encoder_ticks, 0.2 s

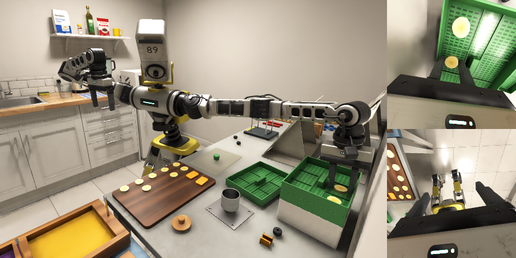R joints 122 38 -78 119 -52 103 -91, 281 -111 262, 0 0 -100, 0 -100 0, 110. L joints 53 98 -42 36 -98 95 -72, 161 796 132, 2 10 -99, -19 -98 -10, 36. Torso joints 355. Base. Camera 809 716 486, -78 -51 -35, -55 83 0
3434,2476,1159,3400,1459,3221,1008,110,2653,3167,1567,2457,935,3130,1227,36,355,0,0,2048

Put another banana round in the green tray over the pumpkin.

3434,2476,1159,3400,1459,3221,1008,110,2630,3163,1644,2455,891,3161,1224,36,355,0,0,2048
